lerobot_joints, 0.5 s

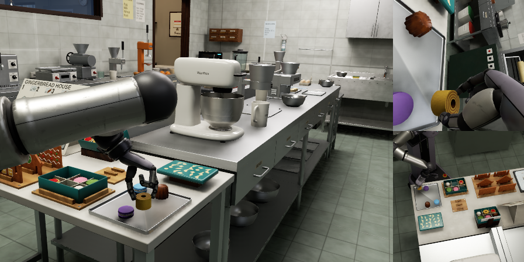R joints 133 69 31 116 68 98 -69, 384 -374 68, -30 -8 -95, 27 -96 0, 21, tips 13 16 104, 13 62 105, 5 37 57, -8 34 51. Torso joints 787. Base. Camera -407 -485 441, 97 -2 -25, -1 -100 4
{"j1.pos": 132.6, "j2.pos": 68.8, "j3.pos": 30.6, "j4.pos": 116.3, "j5.pos": 67.6, "j6.pos": 97.9, "j7.pos": -69.3, "grip.pos": 26, "thumb_x.pos": 12.7, "thumb_y.pos": 15.9, "thumb_z.pos": 104.0, "index_x.pos": 12.5, "index_y.pos": 62.4, "index_z.pos": 105.0, "middle_x.pos": 5.4, "middle_y.pos": 36.6, "middle_z.pos": 56.6, "ring_x.pos": -8.3, "ring_y.pos": 33.8, "ring_z.pos": 50.8, "t1.pos": 787.0, "forward.pos": 0.0, "left.pos": 0.0, "turn_left.pos": 0.0}

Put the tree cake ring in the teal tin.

{"j1.pos": 120.6, "j2.pos": 41.6, "j3.pos": 45.1, "j4.pos": 103.8, "j5.pos": 86.7, "j6.pos": 98.4, "j7.pos": -59.5, "grip.pos": 7, "thumb_x.pos": 13.6, "thumb_y.pos": 21.3, "thumb_z.pos": 103.5, "index_x.pos": 13.4, "index_y.pos": 57.0, "index_z.pos": 104.6, "middle_x.pos": 5.4, "middle_y.pos": 36.6, "middle_z.pos": 56.4, "ring_x.pos": -8.3, "ring_y.pos": 34.8, "ring_z.pos": 50.0, "t1.pos": 788.6, "forward.pos": -0.1, "left.pos": 0.0, "turn_left.pos": 0.0}
